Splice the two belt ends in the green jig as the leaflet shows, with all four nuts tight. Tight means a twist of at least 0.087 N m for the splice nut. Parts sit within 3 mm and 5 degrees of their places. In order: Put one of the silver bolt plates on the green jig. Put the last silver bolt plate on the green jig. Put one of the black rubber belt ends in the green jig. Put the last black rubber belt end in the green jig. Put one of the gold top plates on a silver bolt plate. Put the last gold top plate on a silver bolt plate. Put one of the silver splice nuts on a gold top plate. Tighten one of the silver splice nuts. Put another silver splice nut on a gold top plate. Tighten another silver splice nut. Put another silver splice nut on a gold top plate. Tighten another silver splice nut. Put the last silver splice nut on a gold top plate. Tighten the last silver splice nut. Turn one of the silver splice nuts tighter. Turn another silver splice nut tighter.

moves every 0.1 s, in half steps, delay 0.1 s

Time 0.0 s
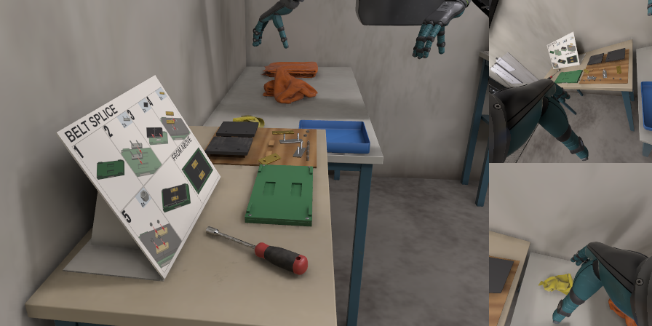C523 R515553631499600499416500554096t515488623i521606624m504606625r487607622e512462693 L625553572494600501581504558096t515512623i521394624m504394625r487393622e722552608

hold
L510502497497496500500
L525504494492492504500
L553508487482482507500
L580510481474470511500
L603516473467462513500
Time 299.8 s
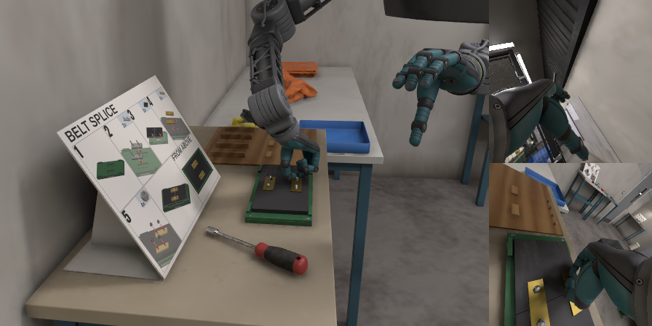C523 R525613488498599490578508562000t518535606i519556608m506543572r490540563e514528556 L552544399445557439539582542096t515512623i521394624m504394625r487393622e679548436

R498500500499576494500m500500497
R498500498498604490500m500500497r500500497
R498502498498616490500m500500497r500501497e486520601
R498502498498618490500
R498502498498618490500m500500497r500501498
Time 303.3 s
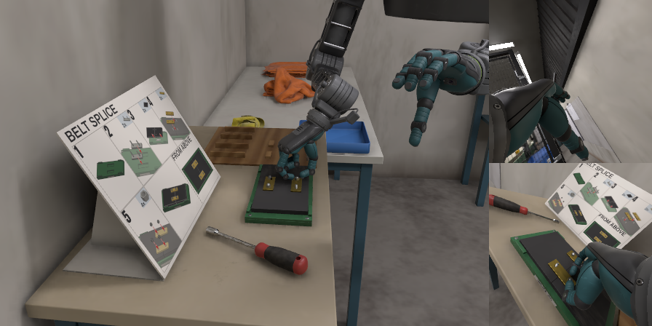C523 R523612490498600492407495464006t517531607i519560608m507545564r490543556e555566592 L552544399445557439539582542096t515512623i521394624m504394625r487393622e679547436

R500500498500382508500i499500500m500500506r500498507
R500500498502384508500i499500499m500500506r500499506e382420542
R500498498500388508500m500499505
R498498500499402506500m500500502
R498498500499414506500m500500501r500500501
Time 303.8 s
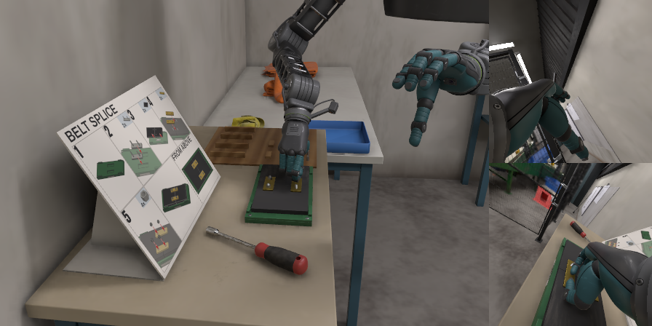C523 R524612488497600491480490402005t517533606i518561608m507544573r490540565e528550606 L552544399445557439539582542096t515512623i521394624m504394625r487393622e679548436

R500500500501422506500m500500501
R498500498501426506500
R498498498501426504500
R500498498501426504500
R502498498501418506500
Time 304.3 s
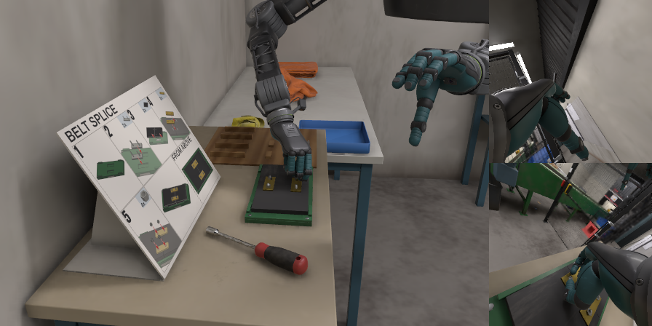C523 R524612488497599490545492411005t517533606i518562608m507544574r490540566e511533598 L552544399445557439539582542096t515512623i521394624m504394625r487393622e679548436

R504500497502408508500
R502498498502398508500
R502498500504388509500e498492400
R502500500504384509500
R502500500502382510500e508480386
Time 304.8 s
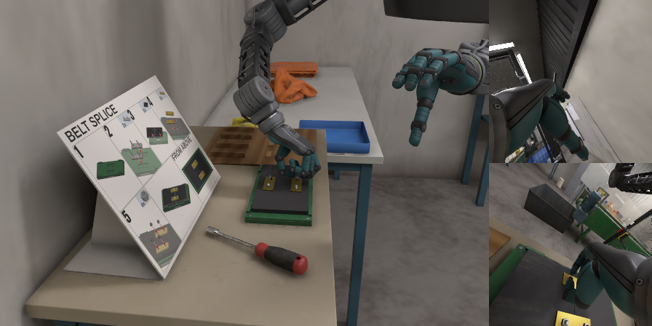C523 R524612488498599489594499465005t517533606i518562608m507544574r490540566e510532581 L552544399445557439539582542096t515512623i521394624m504394625r487393622e679548436

R502502502502382510500
R500502502502382512500
R498504500504402511500
R498502500504446507500
R498500502503482504500
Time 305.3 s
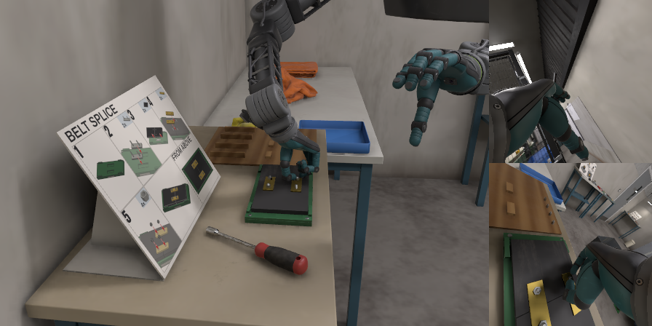C523 R525613488499599489578507563005t517533606i518562608m507544574r490540566e513528557 L552544399445557439539582542096t515512623i521394624m504394625r487393622e679547436

hold
hold
Rt500504500i500496500e497494496
R500500500500502500500t500505500
R498500500500504500500i500495500
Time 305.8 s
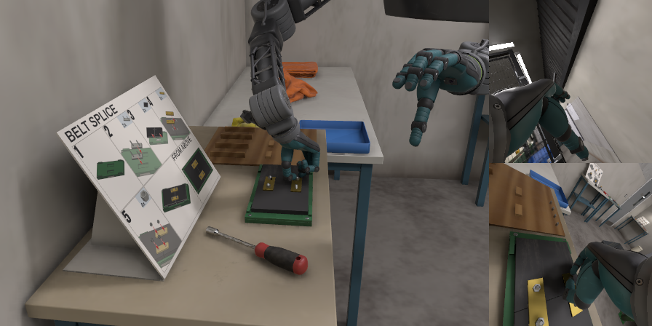C523 R525613489499599490576507565002t517535606i518560608m507544574r490540566e514527555 L552544399445557439539582542096t515512623i521394624m504394625r487393622e679547436

R500500500500504500500t500498500i500495500
R502502500500504500500i501495500
R500502500500504500500t501500499i501499499
R498500498500510500500t501505497i501498497m500500498r500501498
R498500498500522498500t501508496i501495496m500500497r500500497
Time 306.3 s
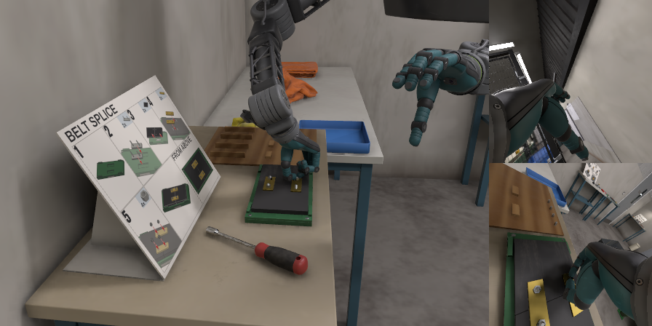C523 R525613488499599490578507562000t517534606i519556608m507544574r490540566e514527555 L552544399445557439539582542096t515512623i521394624m504394625r487393622e679547436

R500500500499558494500m500500497r500500497
R500500500498592492500t501507497i501492496m500500497r500500497e482516575
R500500500498612490500m500500497r500500497
R498500498498616490500m500500497r500500497
R498500498498618488500m500500497r500500497e492514610
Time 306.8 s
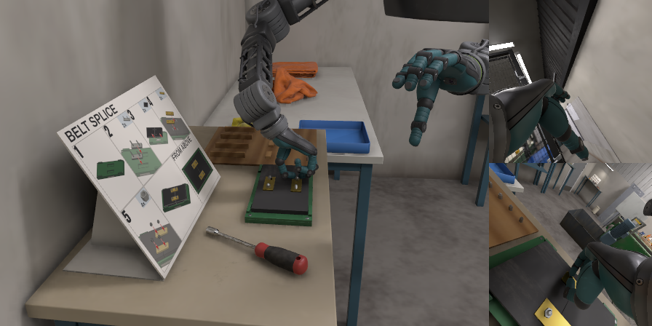C523 R525613488498600490600502501000t518536606i519556608m507544569r490540561e511530568 L552544399445557439539582542096t515512623i521394624m504394625r487393622e679547436

R498500498498616488500
R498500500496606491500m500500497r500501497
R498502500496596493500
R498502500498586492500m500500497
R498502500498578492500m500501498r500501499
